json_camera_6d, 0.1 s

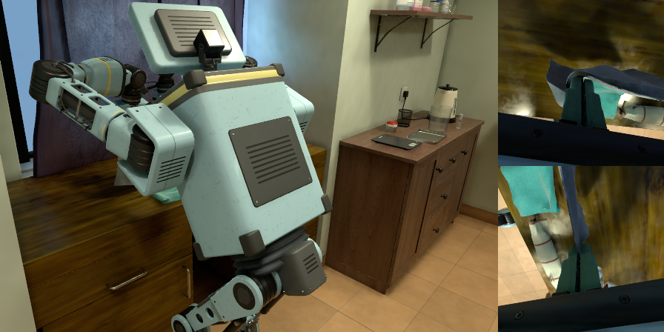R -319 -169 1507, -4 93 36, -73 -27 63, 2. L -429 -120 1397, -18 86 48, 74 -20 64, 2. Base. Camera 1399, 4 -93 -36
{"right": {"position": [-0.319, -0.169, 1.507], "rotation": [-0.686, 0.238, -0.687, -0.726, -0.270, 0.632], "gripper": 0.002}, "left": {"position": [-0.429, -0.120, 1.397], "rotation": [-0.643, -0.474, 0.601, 0.743, -0.197, 0.640], "gripper": 0.002}, "base": [0.000, 0.000, 0.000]}

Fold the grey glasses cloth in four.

{"right": {"position": [-0.318, -0.158, 1.510], "rotation": [-0.686, 0.239, -0.687, -0.727, -0.270, 0.631], "gripper": 0.000}, "left": {"position": [-0.429, -0.108, 1.399], "rotation": [-0.643, -0.473, 0.603, 0.743, -0.193, 0.641], "gripper": 0.004}, "base": [0.000, 0.000, 0.000]}
